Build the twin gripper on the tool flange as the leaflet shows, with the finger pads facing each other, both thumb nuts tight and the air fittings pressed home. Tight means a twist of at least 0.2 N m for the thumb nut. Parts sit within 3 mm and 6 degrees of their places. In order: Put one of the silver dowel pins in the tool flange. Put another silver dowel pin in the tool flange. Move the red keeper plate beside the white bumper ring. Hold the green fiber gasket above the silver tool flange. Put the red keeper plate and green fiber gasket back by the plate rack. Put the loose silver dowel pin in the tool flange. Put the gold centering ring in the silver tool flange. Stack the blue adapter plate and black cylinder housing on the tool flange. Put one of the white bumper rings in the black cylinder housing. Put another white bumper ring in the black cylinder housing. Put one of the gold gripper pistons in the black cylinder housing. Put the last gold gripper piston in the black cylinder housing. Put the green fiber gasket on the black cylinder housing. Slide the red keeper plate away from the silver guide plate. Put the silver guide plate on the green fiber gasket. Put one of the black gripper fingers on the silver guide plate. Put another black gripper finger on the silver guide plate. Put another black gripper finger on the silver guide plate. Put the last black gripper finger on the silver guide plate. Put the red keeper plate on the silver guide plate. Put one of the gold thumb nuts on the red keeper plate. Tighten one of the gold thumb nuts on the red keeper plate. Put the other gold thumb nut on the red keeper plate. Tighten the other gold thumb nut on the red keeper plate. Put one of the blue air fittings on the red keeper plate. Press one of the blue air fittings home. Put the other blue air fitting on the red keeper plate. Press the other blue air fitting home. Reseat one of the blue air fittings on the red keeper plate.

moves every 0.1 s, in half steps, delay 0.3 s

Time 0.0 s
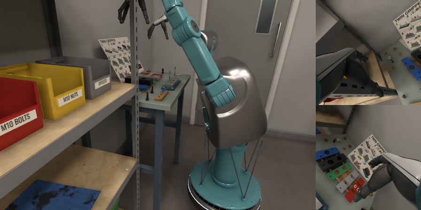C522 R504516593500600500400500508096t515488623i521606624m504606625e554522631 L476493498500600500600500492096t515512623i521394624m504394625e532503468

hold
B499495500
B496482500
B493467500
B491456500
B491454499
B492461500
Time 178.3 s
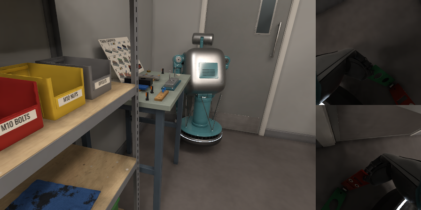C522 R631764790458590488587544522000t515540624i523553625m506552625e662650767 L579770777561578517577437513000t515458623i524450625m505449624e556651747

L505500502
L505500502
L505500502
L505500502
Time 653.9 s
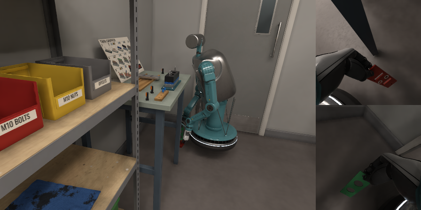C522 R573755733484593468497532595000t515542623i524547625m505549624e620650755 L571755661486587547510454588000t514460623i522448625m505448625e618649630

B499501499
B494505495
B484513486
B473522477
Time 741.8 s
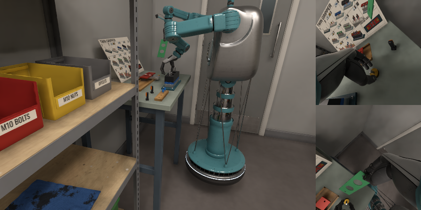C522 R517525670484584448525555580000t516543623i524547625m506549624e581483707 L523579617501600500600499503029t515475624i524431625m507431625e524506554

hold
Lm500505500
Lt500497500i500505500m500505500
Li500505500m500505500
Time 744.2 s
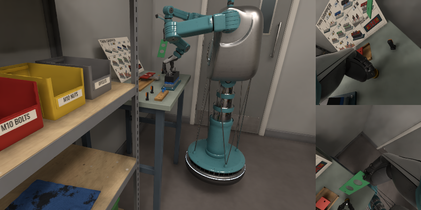C522 R517525670484584448525555580000t516543623i524547625m506549624e581483707 L523579617501600500600499503001t515464624i524449625m506448625e524506554

L500488500
L500484500
L500482500
L500484500t500492498i499503499
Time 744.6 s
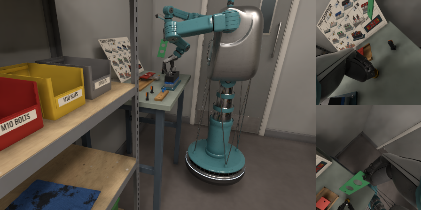C522 R517525670484584448525555580000t516543623i524547625m506549624e581483707 L523578617501600500600499503001t515464624i524449625m506447625e524505554

L500490500t501491497m499505498
Lt501490497i499504499
Li499505498m499505497
Lm500506497
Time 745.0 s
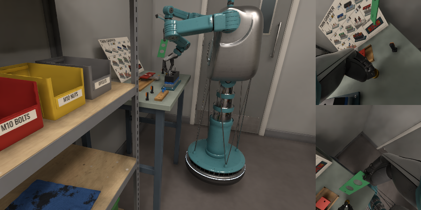C522 R517525670484584448525555580000t516543623i524547625m506549624e581483707 L523575617501600500600499503001t515464624i524449625m506447625e523503553

L500498500t501490497i498506498m500505498
L500494500
L500490500
L500484500
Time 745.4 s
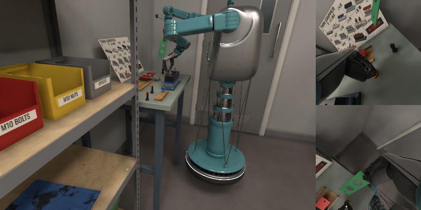C522 R517525670484584448525555580000t516543623i524547625m506549624e581483707 L523574617501600500600499503000t515463624i524448625m506449625e523503553

L501478502e498482501
L501476502
L501478502
hold
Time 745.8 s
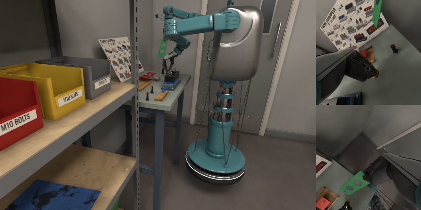C522 R517525670484584448525555580000t516543623i524547625m506549624e581483707 L523572617501600500600499503000t515462624i524448626m506449625e523502553

hold
L499498498
hold
B500501500
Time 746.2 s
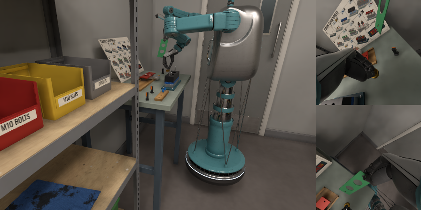C522 R517526670484584448525555580000t516543623i524547625m506549624e581483707 L523568618501600500600499503000t515462624i524448626m506449625e523499553

B500508504
L500500500 B500522512
B500536520
B500547526
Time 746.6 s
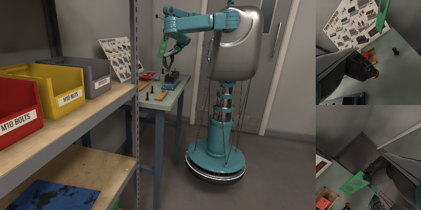C522 R517526670484584448525555580000t516543623i524547625m506549624e581483706 L523568617501600499600499503000t515462624i524448626m506449625e522499551

B500554529
B500556530
B500553528
B500545524
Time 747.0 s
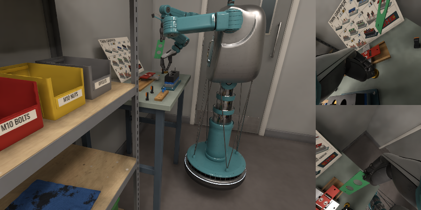C522 R508526650487584447521555581000t516543623i524547625m506549624e571483691 L517568598501600499600500509000t515462624i524448626m506449625e521499533

B500533518
B500519511
hold
hold
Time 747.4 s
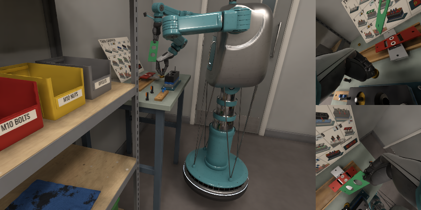C522 R497525616491584446514554583000t516543623i524547625m506549624e555483663 L511568565501600500598499517000t515462624i524448626m506449625e519499502

L500492504 B500500500
L500484500500502500500
L501478497
L505472502503504501500
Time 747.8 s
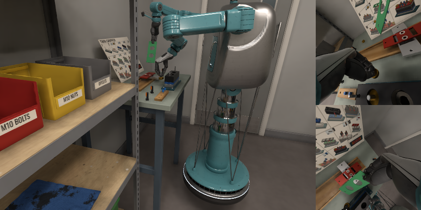C522 R495525609492584446512554583000t516543623i524547625m506549624e553483657 L510568559501600500598499519000t515462624i524448626m506449625e520499495

L508470507
L510470506500504500500
L515474508500504500500
L519476511501504502500
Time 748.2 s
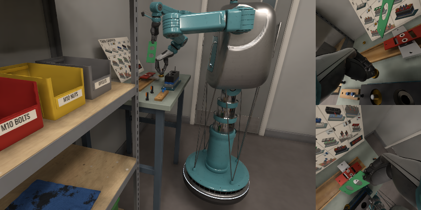C522 R495525609492584446512554583000t516543623i524547625m506549624e553483656 L510564558500600501598500517000t515462624i524448626m506449625e519497494

L520478515501504502500
L523482516500504500500
L526486517502504499500e502490517
L526488517503504501500
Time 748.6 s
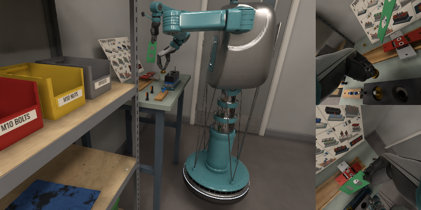C522 R495526609492584446512555583000t516543623i524547625m506549624e553483656 L513558560500600501599500515000t515462624i524448626m506449625e519494495

L526492517501504502500
L526496517500504500500
L527498516500504500500
L528500517501504502500
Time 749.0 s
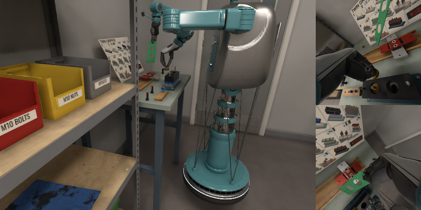C522 R495525609492584446512555583000t516543623i524547625m506549624e553483656 L519554564499600502599501511000t515462624i524448626m506449625e520493499

L528502517503504501500
L528504517502504499500
L526508517500504500500
L523510516501504502500
